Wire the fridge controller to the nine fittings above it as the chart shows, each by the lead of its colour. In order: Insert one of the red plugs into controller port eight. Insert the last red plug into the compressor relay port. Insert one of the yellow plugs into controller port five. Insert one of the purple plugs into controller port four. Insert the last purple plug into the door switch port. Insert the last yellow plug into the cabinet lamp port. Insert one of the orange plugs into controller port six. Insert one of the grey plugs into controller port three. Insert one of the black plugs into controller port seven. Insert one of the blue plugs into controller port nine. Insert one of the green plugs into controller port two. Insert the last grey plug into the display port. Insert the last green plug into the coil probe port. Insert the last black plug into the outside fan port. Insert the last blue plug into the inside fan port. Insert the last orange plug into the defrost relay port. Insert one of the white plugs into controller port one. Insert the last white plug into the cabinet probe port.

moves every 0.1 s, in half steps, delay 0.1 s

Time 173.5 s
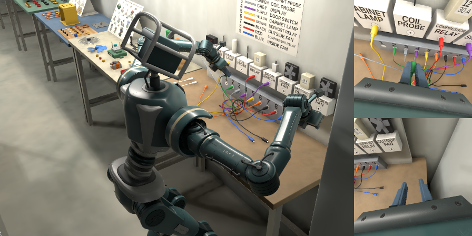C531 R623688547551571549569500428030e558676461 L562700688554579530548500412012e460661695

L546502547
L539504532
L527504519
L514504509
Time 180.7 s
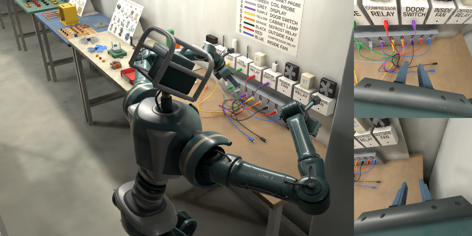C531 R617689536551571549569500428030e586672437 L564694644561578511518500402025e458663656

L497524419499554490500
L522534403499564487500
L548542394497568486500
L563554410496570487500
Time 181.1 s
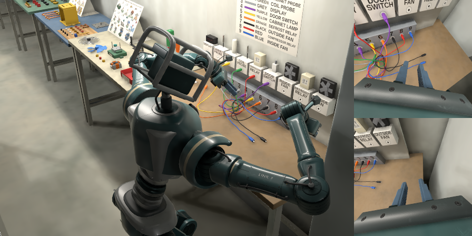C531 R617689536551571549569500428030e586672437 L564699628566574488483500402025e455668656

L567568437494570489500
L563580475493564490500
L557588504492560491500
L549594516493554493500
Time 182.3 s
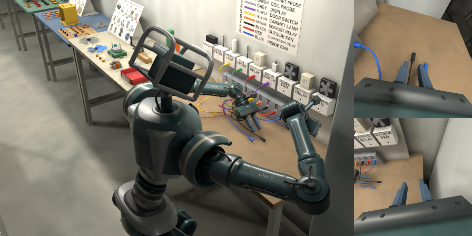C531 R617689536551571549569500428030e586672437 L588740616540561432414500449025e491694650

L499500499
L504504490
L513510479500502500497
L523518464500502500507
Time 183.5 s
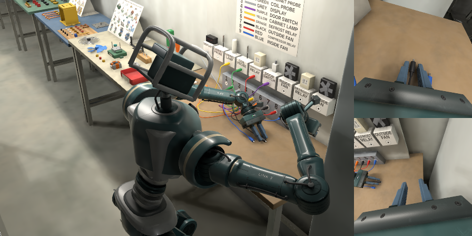C531 R617689536551571549569500428030e586672437 L594746606540562432414500450023e498698646

hold
hold
hold
L501506496
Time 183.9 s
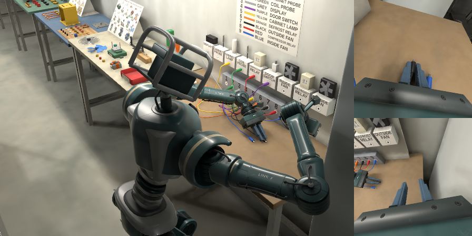C531 R617689536551571549569500428030e586672437 L594746606540561432414500450012e498698646

L501494496
L501474496
L501454499
L499456501
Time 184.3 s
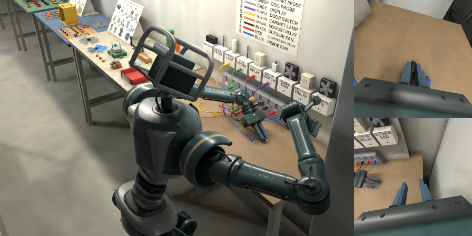C531 R617689536551571549569500428030e586672437 L594741605539562432414500450012e498695647

L499472501
L501486501
hold
hold
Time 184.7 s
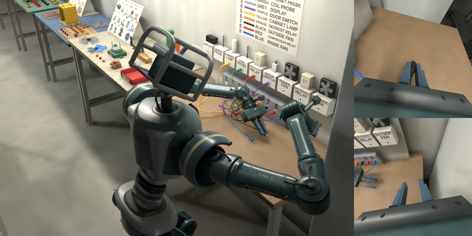C531 R617689536551571549569500428030e586672437 L594738606539562432414500450012e497694647

hold
L503488497499496499500
L510472493499488499500
L523454486500474500500e496462510
L536442479500458500500
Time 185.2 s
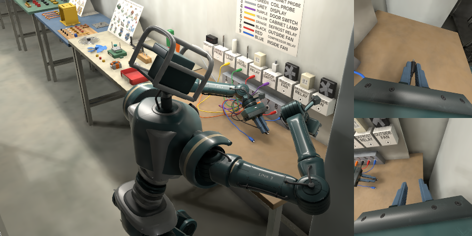C531 R617689536551571549569500428030e586672437 L596734604544561434417500444012e497692648

L540442475500450500500
Re500502500 L540450475499450499500e513412499
L536458476499454499500e523398486
L529466481499460499500
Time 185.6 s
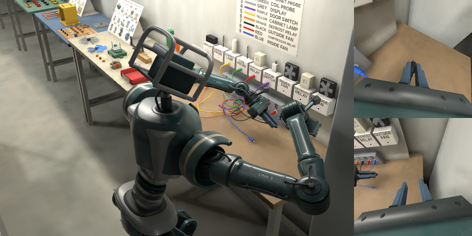C531 R617689536551571549569500428030e586672437 L605722599566562457445500417012e499672648

L523472483500468500500
L523474486499470501500e533410457
L523476486499470501500e530428457
L523476483499468501500e529466466
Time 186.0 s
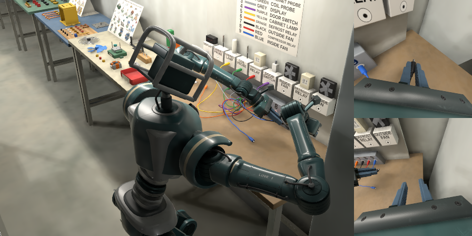C531 R617689536551571549569500428030e586672437 L609717596573562471463500407012e504657642

L533464479499454501500
L541456479499446499500
L534462483500456497500
L521476488499472499500
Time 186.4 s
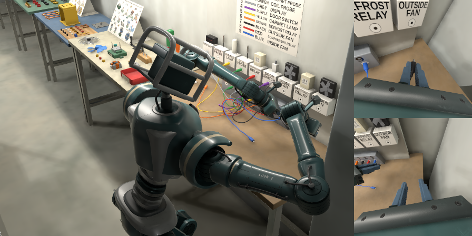C531 R617689536551571549569500428030e586672437 L617709591579561498497500400012e513653633

hold
L503496500500496500500
hold
hold
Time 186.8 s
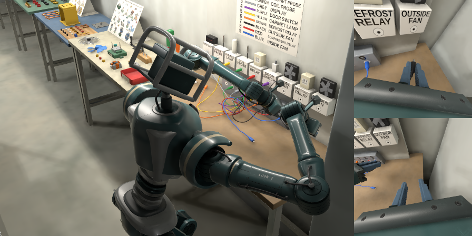C531 R617689536551571549569500428030e586672437 L618707591579561502503500400012e515652631

hold
L507496496500490500500
L520490492500476500500e527490465
L538482488500456500500e550488431
L551474489500442500500e566494405
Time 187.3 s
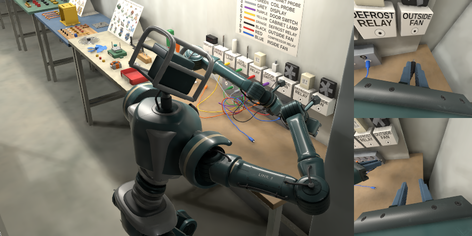C531 R617689536551571549569500428030e586672437 L620706590578561509511500401012e518651628

L559476492500444500500
L561482502500456500500
L554490512500474500500
L544496516500488500500
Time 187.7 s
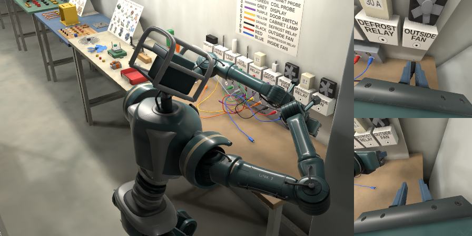C531 R617689536551571549569500428030e586672437 L632701589569562537547500412012e531653608

L528502514
L515504507501498499500
hold
L503500500
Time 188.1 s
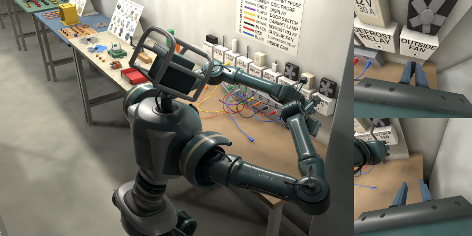C531 R617689536551571549569500428030e586672437 L638701592567562541552500415012e534657602

hold
hold
L507498501
L513496507497498500500
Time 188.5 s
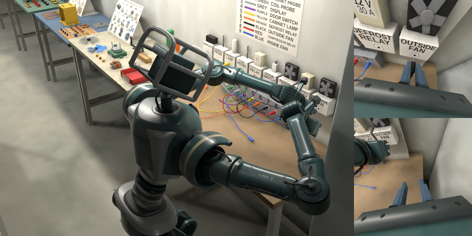C531 R617689536551571549569500428030e586672437 L639701592567561542552500415012e535658601

L514498509
L514500509500500500500
L513500507
L514498509
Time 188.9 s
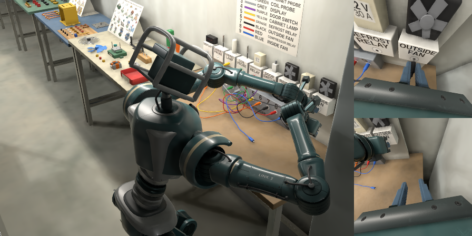C531 R617689536551571549569500428030e586672437 L641701593567562541553500415012e535660599

L515498510
L518500513
L517500512
hold
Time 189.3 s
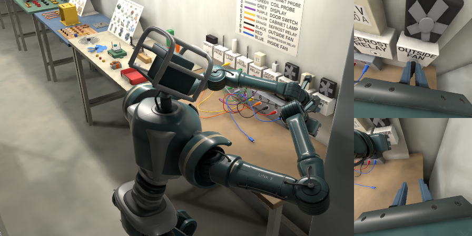C531 R617689536551571549569500428030e586672437 L643701594566563541553500415012e537662597

hold
L504500504
L500500500
L499498499
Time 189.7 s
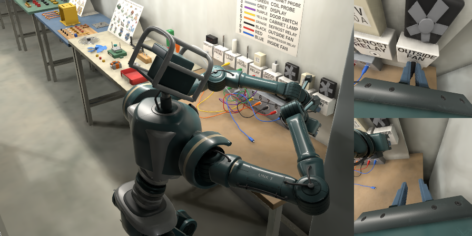C531 R617689536551571549569500428030e586672437 L643701594567562541553500415012e536661598

hold
hold
L499498499500500500515
L499498499500500500513
hold
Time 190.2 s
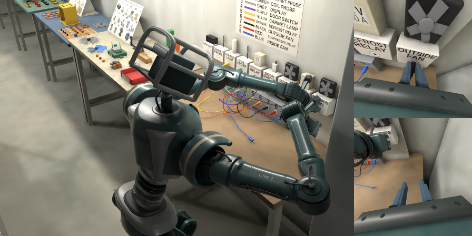C531 R617689536551571549569500428030e586672437 L643701594567562541553500415016e536661598

hold
hold
L494494497
L486486491
L469474480
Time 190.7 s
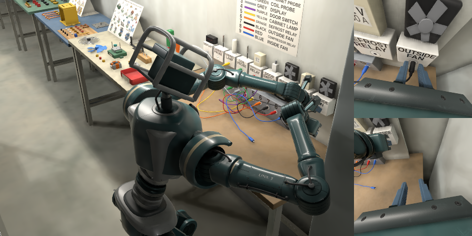C531 R617689536551571549569500428030e586672437 L643700594567562541553500415025e536660598

L451468470
L428472455500506500500
L413480442500516500500e457438548
L405488437500532500500e448442559
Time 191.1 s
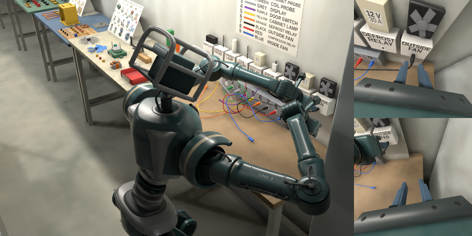C531 R617689536551571549569500428030e586672437 L630694586568561539550500413025e529648607

L407496439499542501500e444458566
L427500454499540501500
L454502470499530501500
L479502484500516500500
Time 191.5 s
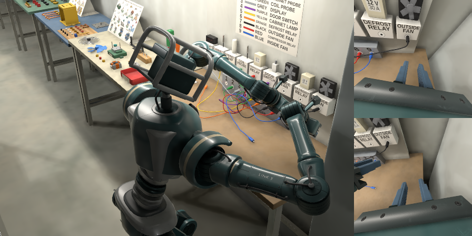C531 R617689536551571549569500428030e586672437 L613693575577561520525500403025e519642619

hold
hold
hold
hold
B500501500
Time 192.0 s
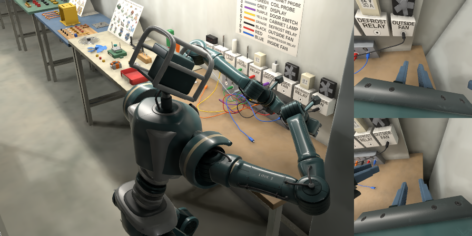C531 R617689536551571549569500428030e586672437 L611693574577561516521500402025e519642619

B501504500
B503510500
B506517500
B508523500
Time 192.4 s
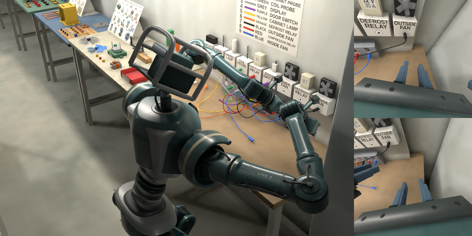C531 R616689540551571549569500428030e585672441 L610693578577561516521500402025e518642623

B509528500
B510532500
B511533501
B511534501
